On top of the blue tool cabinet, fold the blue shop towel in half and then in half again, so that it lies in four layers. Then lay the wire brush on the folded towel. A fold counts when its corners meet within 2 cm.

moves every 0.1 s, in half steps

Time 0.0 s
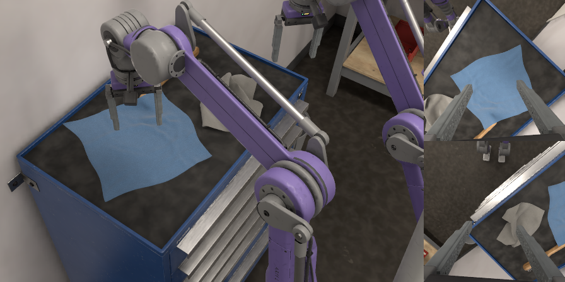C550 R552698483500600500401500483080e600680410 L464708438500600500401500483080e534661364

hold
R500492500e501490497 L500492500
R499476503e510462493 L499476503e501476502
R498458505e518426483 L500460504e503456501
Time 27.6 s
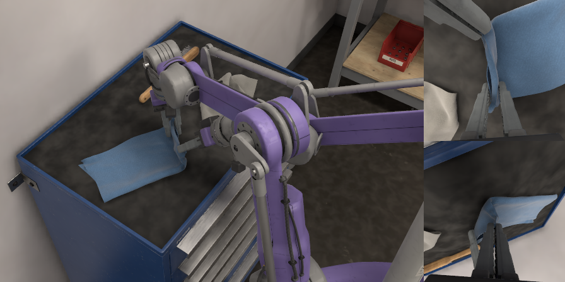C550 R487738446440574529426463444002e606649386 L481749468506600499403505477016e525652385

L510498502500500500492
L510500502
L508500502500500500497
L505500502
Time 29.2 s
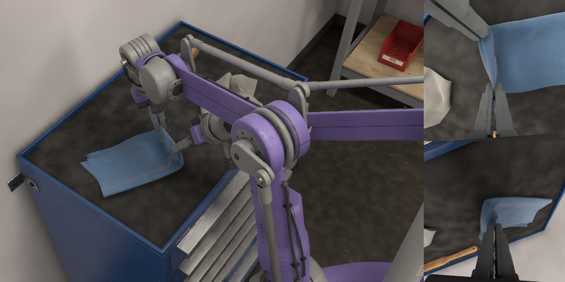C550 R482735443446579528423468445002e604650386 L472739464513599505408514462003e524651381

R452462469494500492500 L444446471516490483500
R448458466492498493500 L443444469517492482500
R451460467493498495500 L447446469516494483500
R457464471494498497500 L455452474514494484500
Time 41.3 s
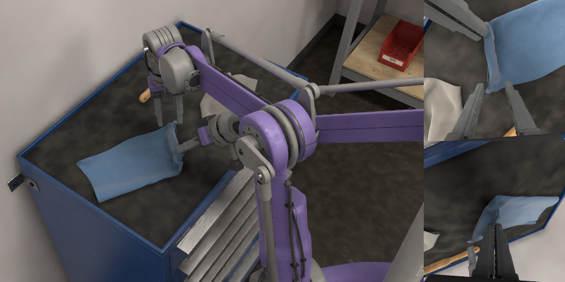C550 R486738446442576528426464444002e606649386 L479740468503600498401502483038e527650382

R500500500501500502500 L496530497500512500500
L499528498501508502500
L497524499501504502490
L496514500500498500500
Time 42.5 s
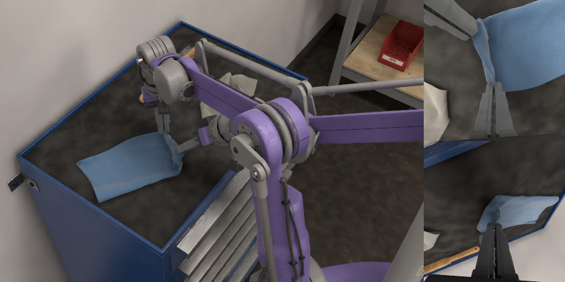C550 R486738446441576529426464444002e606649386 L475746466502600498403501474003e525651384

hold
R497498499 L496496497501498497500
R494496497499500498500 L494490497503494496500
R486490491498500496500 L482478492504486491500
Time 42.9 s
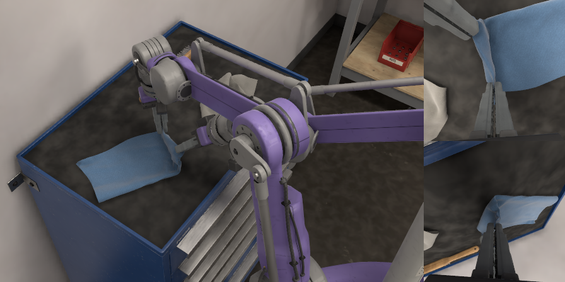C550 R485737445442576528425464444002e606650386 L473744466504600500405504470003e525651383

R475482486497500495500 L469464485508480485500
R460474480497500495500 L457454480512482480500
R450468474494500494500 L449450477514486479500
R442464472494500497500 L444450475514490479500
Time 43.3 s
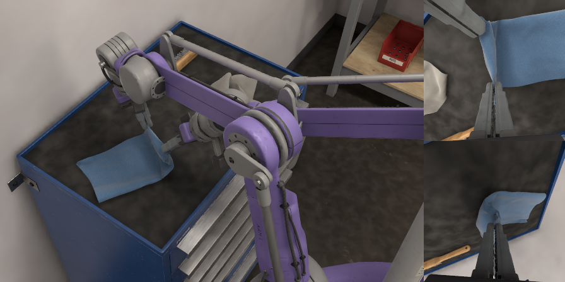C550 R476731441446580526424466445002e602651386 L464734461518598509411520459003e522651381

R439464471494498497500 L442450476516494478500
R443468474495498498500 L446454479515496481500
R452472478495498498500 L454462481512496484500
R472484486 L474478489506496490500
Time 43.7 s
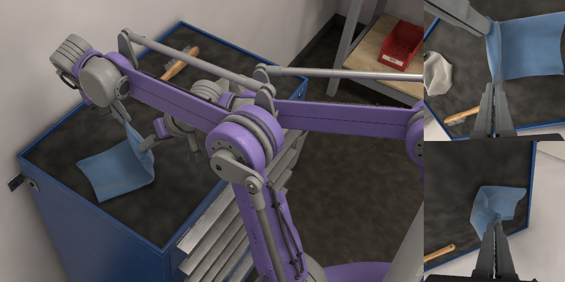C550 R465725436447582522423465446002e594654387 L453725457530593519416536459003e515653380

hold
L501498502500500500500
R503498501 L501500502
hold
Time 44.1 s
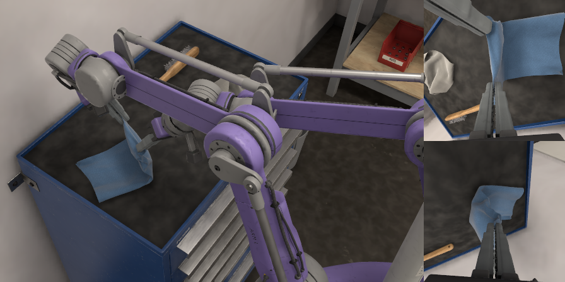C550 R464725436446582522424465446002e594654387 L453724457531593519416536459003e514653380

hold
R480514488494500494500 L478512489506500499500
R458528477489498488500 L458524477512498496500
R441538470486496482500 L440534468515498494500
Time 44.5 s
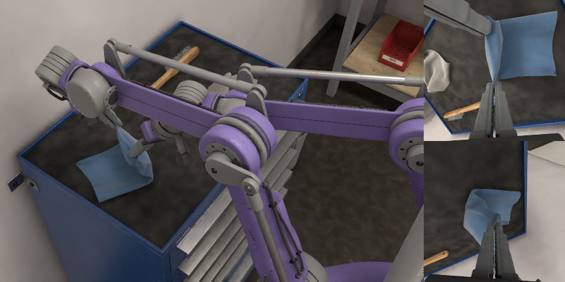C550 R459728433451586517422466447002e588657388 L447728454532591525417540460003e512654380

R437542468485496481500 L435540467517498493500
R440546468483498482500 L437542468518498495500
R446546472484498483500 L445542468516498496500
R455544474488498486500 L452540473512498496500
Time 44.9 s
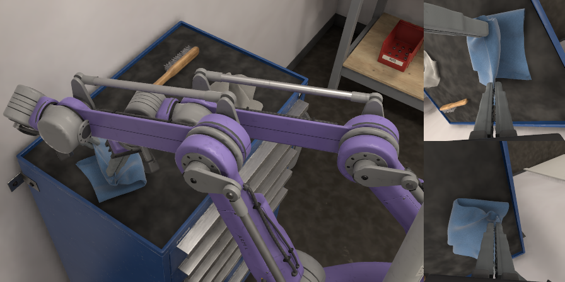C550 R447737427462592508419471449002e570670392 L435736448535587535419547464003e503658379

R462538479490498490500 L459536479510498497500
R477522487 L477522487
R494506497496500497500 L494506497502500499500
hold
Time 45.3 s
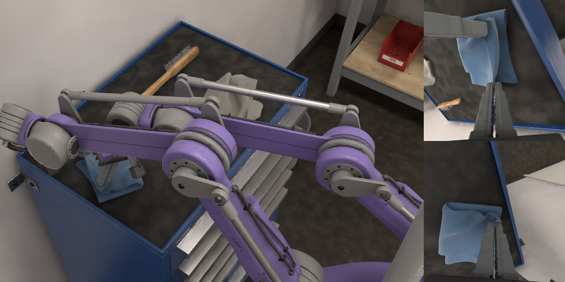C550 R442742424467594503418473450002e563679393 L430741445537584539420550466003e498661379

R503500501500500500500
hold
hold
L500500500
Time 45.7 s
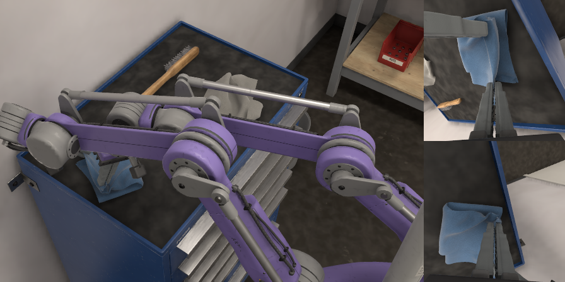C550 R442742424467594503418473450002e563679393 L430741445537585539420550466003e498660379

R500500500 L500502500
R496510497 L494512497501500497500
R490522494499500498500 L487522493
R486530491500500496500 L485528492502500495500
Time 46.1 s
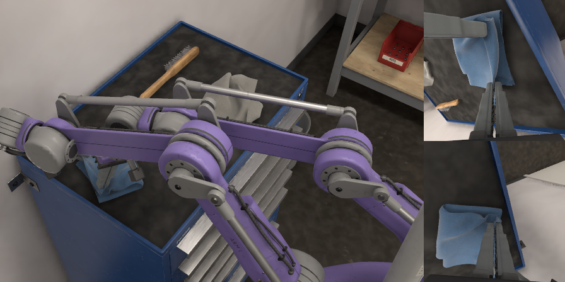C550 R441744424467594503418473450002e562681393 L429743444538584539421551466003e496662380

R487528493 L485526492502502495514
R490522494 L487520493500502496506
R494514494 L493514495499500498520
R498508496 L496508497
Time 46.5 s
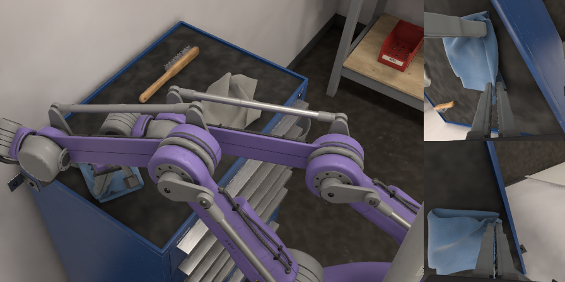C550 R439749422468595503418474450002e559684392 L426748443540583539422554467009e491665380

hold
hold
R500500500499500498514
R500500500499500498512
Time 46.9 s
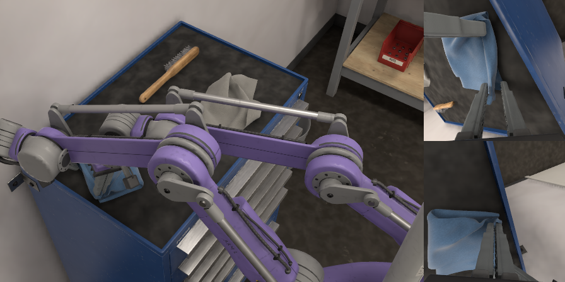C550 R439749422469595503418474450002e559685392 L426748443540583539422554467023e491665380

hold
hold
R500498500
hold
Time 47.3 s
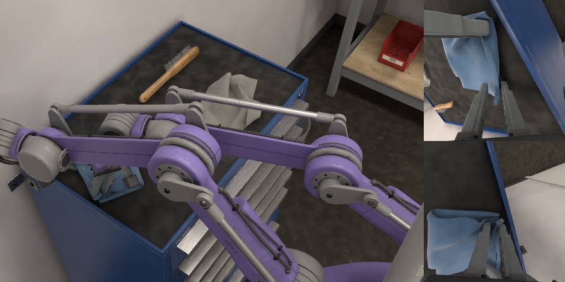C550 R439749422469595502417474450014e558685392 L426748443540583539422554467023e491665380

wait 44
R500500500500500500504
hold
R500496500 L500496500
R503484501 L495484496
R506470499 L491470491
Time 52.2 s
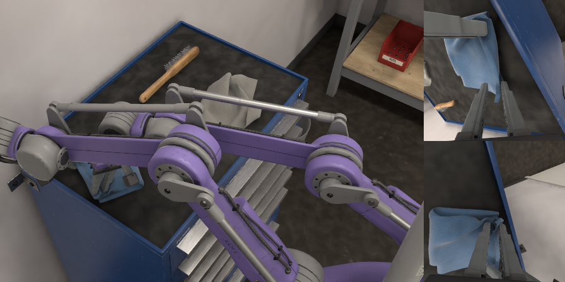C550 R439747422469595502417474450015e559685392 L425746442540583539422554467023e492665380

R515458494 L491458491
R526454489 L495454496
R535456486 L503458501
R537464485 L509466504
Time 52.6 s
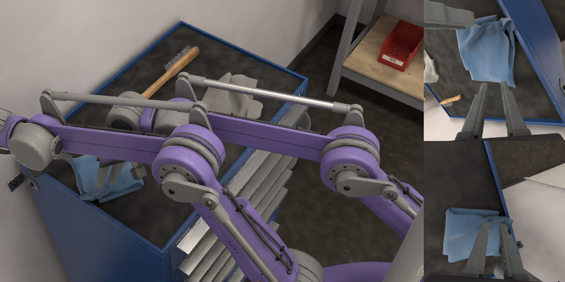C550 R445738420469595503417474450018e564677391 L425737442540583539422553467023e493663379

R524480490 L508482502
L503494501
R500500500
R498500501
